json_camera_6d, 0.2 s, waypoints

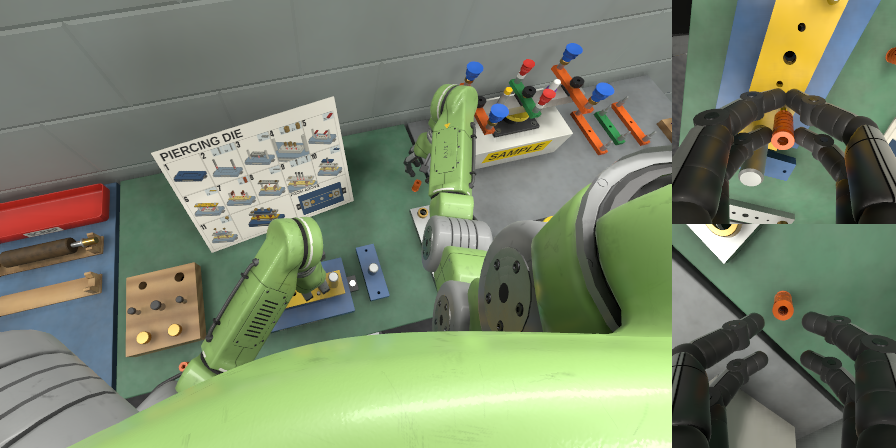R 243 -147 882, 0 38 92, -90 -41 17, 29, tips 18 -23 147, 18 22 146, -18 22 146, -18 -23 147. L -64 127 712, 0 39 92, -56 -77 32, 0, tips 18 7 146, 18 -6 146, -18 -17 146, -18 16 146. Base. Head -13 67. Camera 826, 0 -39 -92
{"right": {"position": [0.243, -0.147, 0.882], "rotation": [-0.441, 0.830, -0.343, -0.898, -0.407, 0.169], "gripper": 0.029, "thumb": [0.018, -0.023, 0.147], "index": [0.018, 0.022, 0.146], "middle": [-0.018, 0.022, 0.146], "ring": [-0.018, -0.023, 0.147]}, "left": {"position": [-0.064, 0.127, 0.712], "rotation": [-0.830, 0.514, -0.216, -0.557, -0.766, 0.322], "gripper": 0.000, "thumb": [0.018, 0.007, 0.146], "index": [0.018, -0.006, 0.146], "middle": [-0.018, -0.017, 0.146], "ring": [-0.018, 0.016, 0.146]}, "base": [0.000, 0.000, 0.000], "head": [-0.234, 1.171]}

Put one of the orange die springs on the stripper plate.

{"right": {"position": [0.243, -0.146, 0.882], "rotation": [-0.441, 0.830, -0.343, -0.898, -0.407, 0.170], "gripper": 0.029, "thumb": [0.018, -0.023, 0.147], "index": [0.018, 0.023, 0.147], "middle": [-0.018, 0.022, 0.146], "ring": [-0.018, -0.023, 0.147]}, "left": {"position": [-0.063, 0.130, 0.717], "rotation": [-0.830, 0.514, -0.215, -0.557, -0.765, 0.322], "gripper": 0.000, "thumb": [0.018, 0.005, 0.145], "index": [0.018, -0.001, 0.144], "middle": [-0.018, -0.012, 0.144], "ring": [-0.018, 0.011, 0.145]}, "base": [0.000, 0.000, 0.000], "head": [-0.234, 1.170]}
